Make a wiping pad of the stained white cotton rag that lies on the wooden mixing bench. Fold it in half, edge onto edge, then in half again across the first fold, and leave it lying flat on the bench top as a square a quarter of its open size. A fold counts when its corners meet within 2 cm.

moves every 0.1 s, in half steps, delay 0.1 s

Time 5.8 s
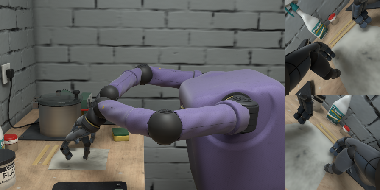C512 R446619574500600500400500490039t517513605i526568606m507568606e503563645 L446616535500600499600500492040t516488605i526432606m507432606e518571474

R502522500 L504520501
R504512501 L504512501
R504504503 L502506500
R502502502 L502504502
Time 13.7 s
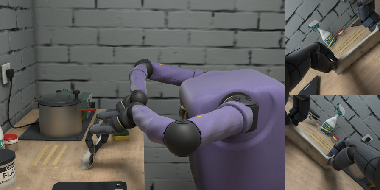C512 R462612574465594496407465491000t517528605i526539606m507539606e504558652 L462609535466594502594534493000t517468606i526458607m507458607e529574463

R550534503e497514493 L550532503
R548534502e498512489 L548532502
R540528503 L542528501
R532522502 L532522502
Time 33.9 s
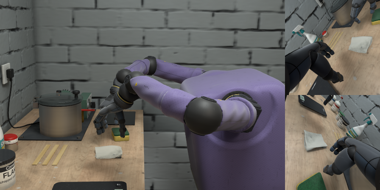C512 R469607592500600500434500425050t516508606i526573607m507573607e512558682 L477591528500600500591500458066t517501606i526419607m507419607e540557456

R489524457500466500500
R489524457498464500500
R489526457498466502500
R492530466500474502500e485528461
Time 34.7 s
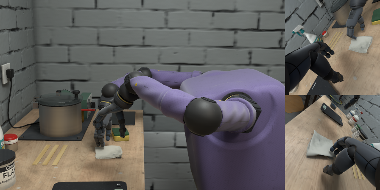C512 R465620579501600500466500406050t516508606i526573607m507573607e505569667 L477591528500600500591500458066t517501606i526419607m507419607e540557456

R503508507
R500504510
R500502512
R502500514
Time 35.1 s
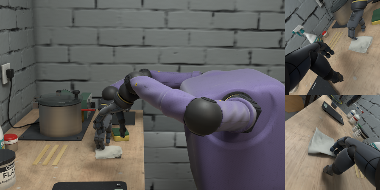C512 R465623580500600500466500406050t516508606i526573607m507573607e505571668 L477591528500600500591500458066t517501606i526419607m507419607e540557456

R502500513
hold
hold
hold
R502498500502500500500 L500506514501498496500t500511499i500489500m500489500
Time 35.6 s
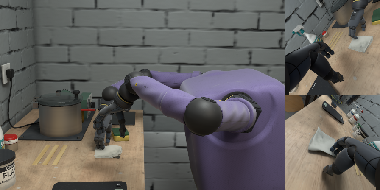C512 R465623581501600500466500406050t516508606i526573607m507573607e505572669 L477591528500600500591500458066t517501606i526419607m507419607e540557456

R502500502 L499520528501496492500
R502502502502500498500 L496536548502492488500
R502504502504500499500 L493546562502488486500
R502504502504500499500 L492552570503486484500e440498552
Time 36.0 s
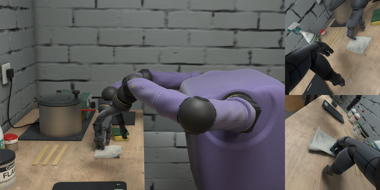C512 R465624582501600501466502406050t516508606i526573607m507573607e505572668 L476597535507600501592494462082t517510604i526409607m507409607e532558462

R504504503504500499500 L492554570505486483500
R504506503 L490548565505488485500
R502506502504500499500 L492544555504488487500
L494534544504490491500
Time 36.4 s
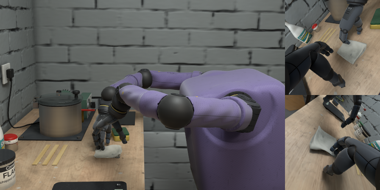C512 R465624581501600503466503406050t516508606i526573607m507573607e505571668 L474607548517598505594485470082t517511604i526408607m507408607e523558471

R503506505 L497522530503494494500
L499512518501496496500
L502506513500498498500
hold
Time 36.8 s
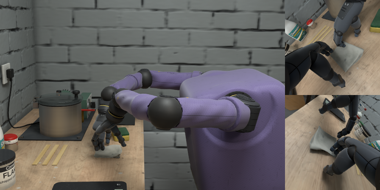C512 R465624582502600504466504406050t516508606i526573606m507573606e505571667 L473613555523597508595480475082t517511604i526408607m507408607e518561477

Ri500499500m500499500
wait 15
Ri500499501m500499501
hold
hold
hold
Ri500499500m500499500 L502510500
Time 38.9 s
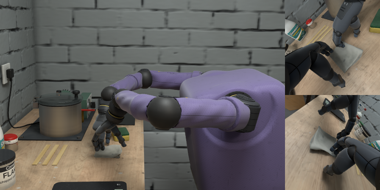C512 R465624582501600504466504406050t516507606i526573607m507573607e505571668 L473614556523597508595480475082t517511604i526408607m507408607e518561477

L502520498
L502524498
L502518500
L502514502
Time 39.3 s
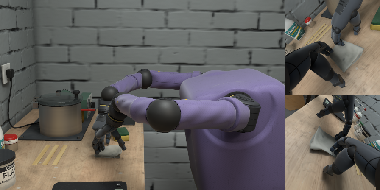C512 R465624581501600504466504406050t516507606i526573607m507573607e505571668 L473617555523597508595480475082t517511604i526408607m507408607e517563477

L502510500
L502504500
hold
L501500504
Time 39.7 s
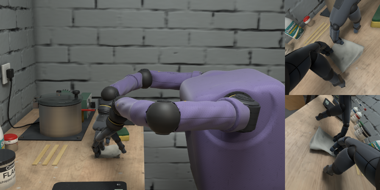C512 R465624582501600504466504406050t516507606i526573607m507573607e505571667 L473620555523597508595480475082t517511604i526408607m507408607e517564477

Ri500499500m500499500 L499500506500500498500
L499500508
L501500508
L501500508
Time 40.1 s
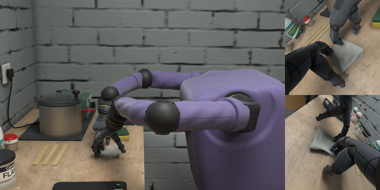C512 R465624582501600504466504406050t516507606i526573607m507573607e505571667 L472620557523597508595480475082t517511604i526408607m507408607e516564478

L501500508e494494509
L501500506
hold
Rm500500499
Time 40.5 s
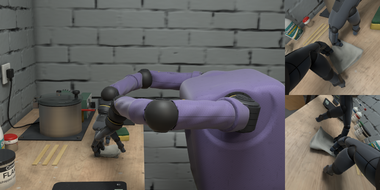C512 R465624581501600504466504406049t516507606i526573607m507573607e505572668 L472620558523597508595480475082t517511604i526408607m507408607e516563479

Ri500500499
Li500499499m500499499
hold
Ri500500501m500500501
hold
hold
hold
hold
Li500500501m500500501
Ri500499501m500499501
hold
hold
Ri500499500m500499500
Li500501500m500501500
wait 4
L504500503492500501500
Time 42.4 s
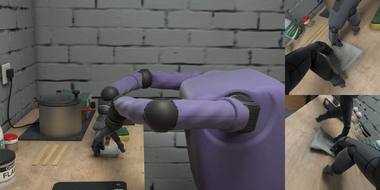C512 R465624582501600504466504406050t516507606i526573607m507573607e505571668 L472620558523597508595480475082t517511604i526408607m507408607e516563479

L503500505485500503500
L503502507483500503500
L503502505483500503500i500499500m500499500
L503502505486500502500
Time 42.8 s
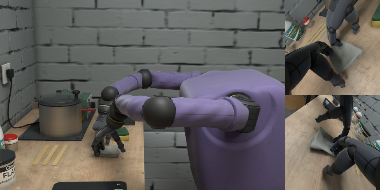C512 R465624582501600504466504406050t516507606i526573607m507573607e505571668 L472620558521598501595480477082t517511604i526409607m507409607e514562482

Ri500500499m500500499 L504502503490500500500i500499500m500499500
L502502500494500499500
R503504505
R503502507i500500501m500500501
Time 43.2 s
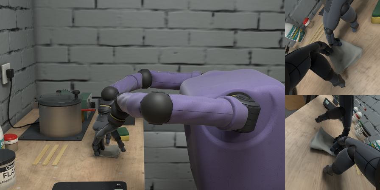C512 R465624582502600504466504406050t516507606i526573606m507573606e505572668 L472620559519598494596480478082t517511604i526408607m507408607e513560486

R503500507
R503502509
R503502509
R503502509i500499500m500499500
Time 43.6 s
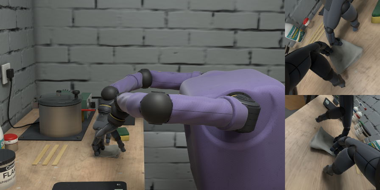C512 R465624583502600504466504406051t516507606i526574607m507574607e505571669 L472620559519598493596480478082t517511604i526408607m507408607e513560486

R503504509
R503504509i500498500m500498500
Li500499500
hold
